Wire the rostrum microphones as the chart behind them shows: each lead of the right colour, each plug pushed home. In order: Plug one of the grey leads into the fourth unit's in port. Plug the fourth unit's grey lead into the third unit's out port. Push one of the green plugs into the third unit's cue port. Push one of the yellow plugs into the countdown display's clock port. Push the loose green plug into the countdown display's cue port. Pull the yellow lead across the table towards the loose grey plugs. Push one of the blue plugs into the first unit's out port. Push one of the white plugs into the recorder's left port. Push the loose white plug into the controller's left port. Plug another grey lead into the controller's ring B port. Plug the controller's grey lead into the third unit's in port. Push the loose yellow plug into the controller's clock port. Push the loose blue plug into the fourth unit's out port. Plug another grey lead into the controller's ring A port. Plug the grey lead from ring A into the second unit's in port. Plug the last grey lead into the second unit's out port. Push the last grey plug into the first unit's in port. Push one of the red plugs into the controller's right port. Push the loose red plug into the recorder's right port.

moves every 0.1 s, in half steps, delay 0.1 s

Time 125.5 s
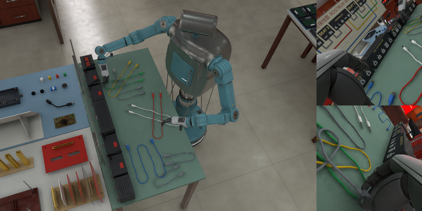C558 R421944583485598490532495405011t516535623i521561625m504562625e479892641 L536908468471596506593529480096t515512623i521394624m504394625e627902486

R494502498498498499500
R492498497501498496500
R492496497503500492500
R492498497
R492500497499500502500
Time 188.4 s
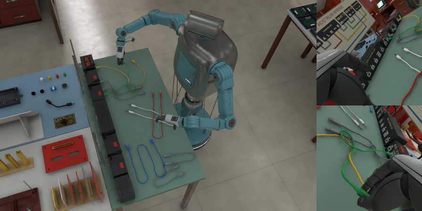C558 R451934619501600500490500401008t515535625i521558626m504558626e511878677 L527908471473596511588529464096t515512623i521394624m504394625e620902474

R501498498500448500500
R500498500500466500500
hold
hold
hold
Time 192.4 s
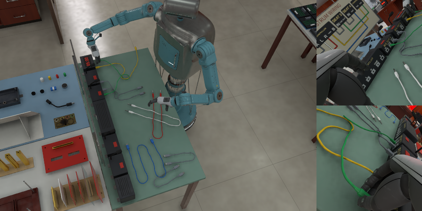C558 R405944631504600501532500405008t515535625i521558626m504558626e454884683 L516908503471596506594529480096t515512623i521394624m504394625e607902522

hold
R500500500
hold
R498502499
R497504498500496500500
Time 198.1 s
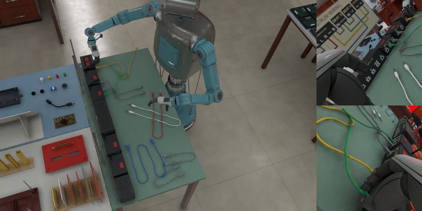C558 R402944630492600497533500406010t517535624i522559625m504560626e456885686 L516908503471596506594529480096t515512623i521394624m504394625e606902522

R509474497500510500500t500498500i500502500m500502500
R522446496500524500500t500496500i500505500m500505500
R531444490500538500500t499494500i500506500m500505499
R531458483500548500500t499497501i500502500m500501500
R529474476500554500500t499498501m500500499
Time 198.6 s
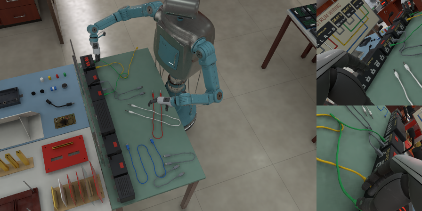C558 R407935628491600500512501401021t516530624i522565625m504565625e460881698 L516908503471596506593530480096t515512623i521394624m504394625e606902522

R525486474500556500500i500499500m500499500
R524492475498556499500
R522496474497554501500
R522500474498554499500
R521500473500556500500
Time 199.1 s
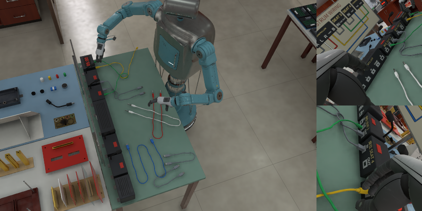C558 R413932622491600504463500407021t516529625i522564625m504564625e466882702 L516908503471596506594529480096t515512623i521394624m504394625e607902522

R521500473500556500500
R521502473500556500500
R520502475500556500500
R520502475502556501500
R520504475502556501500
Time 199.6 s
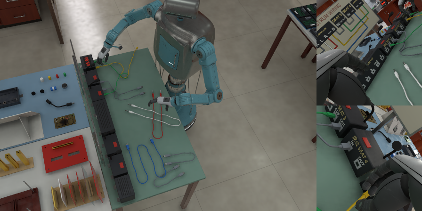C558 R419932615495600508422501438021t516529625i522564625m504564625e471897691 L516908503471596506594529480096t515512623i521394624m504394625e607902522

R521506473502556501500
R521508473502556501500
R520508475502554501500
R514504483500536500500
R506502495500514500500
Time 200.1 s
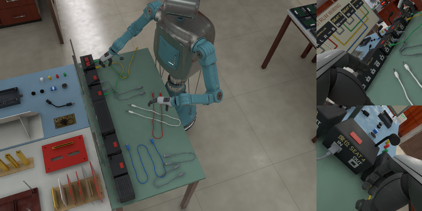C558 R424934609499600510401500483021t516529625i522564625m504564625e476907673 L516908503471596506594529480096t515512623i521394624m504394625e607902522

R502502501
hold
hold
B495503493
B486507479
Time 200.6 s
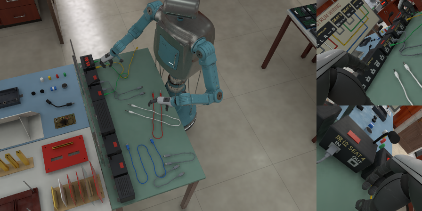C558 R425934609499600510401500486021t516529625i522564625m504564625e478907673 L515908503471596506593529480096t515512623i521394624m504394625e607902522

B475513462
B465517449
B459521440
B457522436
B458522437
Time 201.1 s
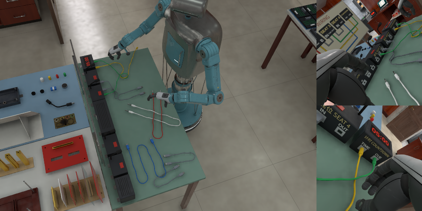C558 R444934636501600510400500504021t516529625i522564625m504564625e511907691 L515908516473596511588529464096t515512623i521394624m504394625e608902518

B462520443
B469516453
B478511467
B490505484
hold
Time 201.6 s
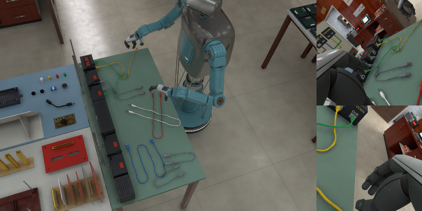C558 R469934659502600509402500521021t516529625i522564625m504564625e540907701 L517907528475596516581529449096t515512623i521394624m504394625e608902514

hold
hold
hold
hold
hold
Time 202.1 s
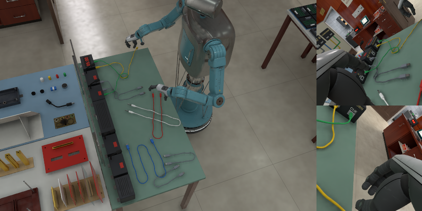C558 R468934659502600510402500521021t516529625i522564625m504564625e539907700 L516908528475596516581530449096t515512623i521394624m504394625e608902514

R509524497
R519548496500502500500
R519560496
R514558497
R508548498
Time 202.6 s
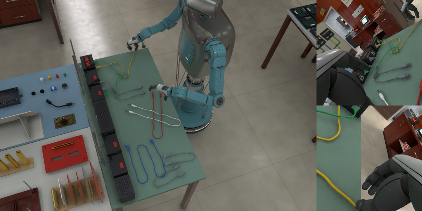C558 R472943658503599510403500522021t516529625i522564625m504564625e545909700 L516908528475596516581529449096t515512623i521394624m504394625e608902514

R504534501
R503518499
hold
hold
Rt500506500i500496500m500495500
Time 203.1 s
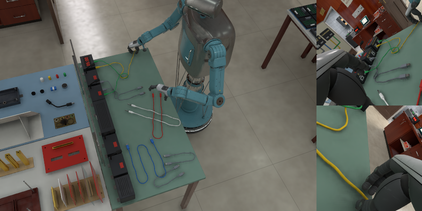C558 R472949658502600510403500522021t516529625i521564625m504564625e547910700 L516908528475596516581529449096t515512623i521394624m504394625e608902514

hold
R501498496t500506500i500495500m500495500
R503488488t500506500i500494500m500495500
R505476479500498500500t499505500i500495500m500495500
R506470470500494500500t499505500i500495500m500495500
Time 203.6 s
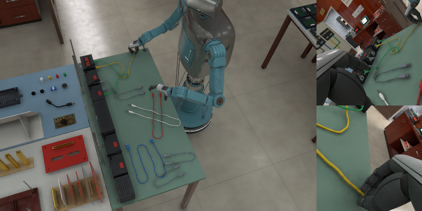C558 R473947655502600509402500522005t515537625i521558626m504557625e546910699 L516908528475596516581529449096t515512623i521394624m504394625e608902514

R508474460500486500500t500506500i500494500m500495500
R510484449500476500500i500494500m500495500
R513492446500468500500t501506498i499497499m500498499e487496498
R513496446500466500500t501513495i499492496m500496498
R512496447500466500500t502518493i499489495m500495497
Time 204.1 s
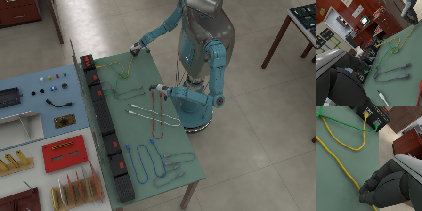C558 R476943643500599510400500499000t515543624i521553625m504551625e543910696 L516908528475596516581529449096t515512623i521394624m504394625e608902514

R513498446500466500500t502520491i499486494m500494497
R511498445498466499500t503519492
R511502445498466499500m501495498
R513510446500470500500t503517493
R512522450500480500500
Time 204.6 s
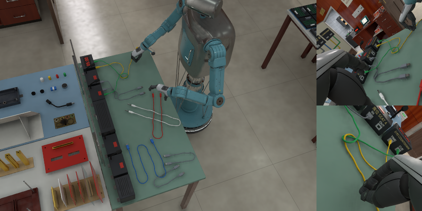C558 R479943628497599510405500469000t515546623i522552625m504550624e540910693 L516908528475596516581529449096t515512623i521394624m504394625e608902514

R510528456498488499500
R509528462498492499500
R505520475500494500500t502514494i498490496m500497498
Rt501501498i499500499m500505500
R499502497t501488500i500511500m500510500
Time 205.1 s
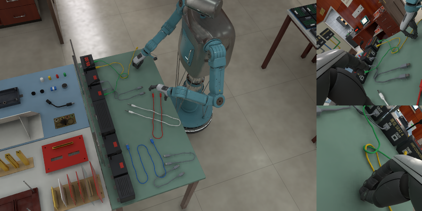C558 R481949620497599510407501462000t515546624i522553626m504551624e540911688 L516908528475596516581529449096t515512623i521394624m504394625e608902514

Rt501482501i500514501m500514501
Rt500482501i500511500m500513501
Ri499507500
hold
hold
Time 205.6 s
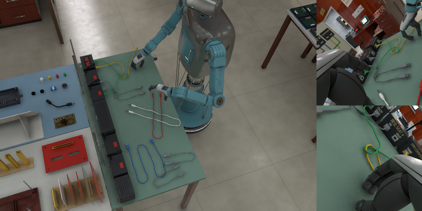C558 R481949620497599510407500462026t515527624i521567625m504567625e540911688 L516908528475596516581529449096t515512623i521394624m504394625e608902514

hold
hold
R502488501
R502464501
R498444499
R498436499e475490498
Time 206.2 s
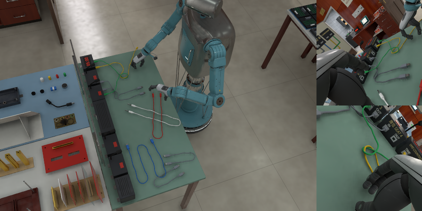C558 R481944620496599510407500462027t515526624i521568626m504567625e538911688 L516908528475596516581529449096t515512623i521394624m504394625e608902514

R500436500
R499444502500500500500
R500460500
R500482500
hold
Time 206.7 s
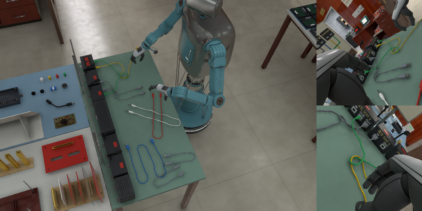C558 R481930620496600509407500462027t515526624i521568626m504567625e534909687 L516908528475596516581529449096t515512623i521394624m504394625e608902514

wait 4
R498500499
hold
hold
hold
R493510532500514500500i500499500
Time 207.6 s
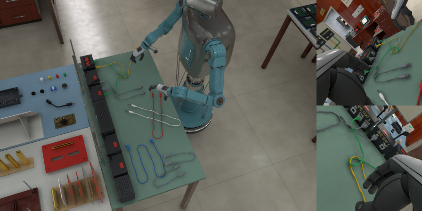C558 R481930620496599509407500462027t515526624i521568626m504567625e534909687 L516908528475596516581529449096t515512623i521394624m504394625e608902514

R485520565500530500500t501505499i500496499m500498499
R478526589500542500500t500502500i500497500m500498500
R475528597500548500500t500503500i500498500m500499500
R475532601502552501500t501509498i500494498m500497499
R476534600502550501500t500499500i500499500m500499500
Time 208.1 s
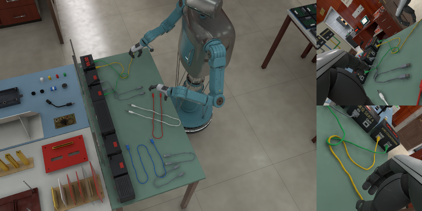C558 R476936639500600509400500494021t515529624i521564625m504565625e541910695 L516908528475596516581530449096t515512623i521394624m504394625e608902514

R480544583500540500500t500505499i500496499m500497499e521500526
R486554560500528500500t499496502i500503502m500501501e516500518
R493550532502516501500i500503501
R498538511502506501500
R502520501
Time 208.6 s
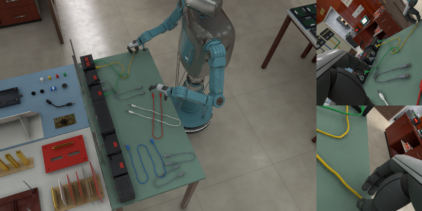C558 R472948656502600509402500522020t515530625i521564626m504565625e545910699 L516908528475596516581529449096t515512623i521394624m504394625e608902514

R500506500
hold
hold
Rt500505500i500497500m500497500
Rt500507500i500495500m500495500
Rm500495500
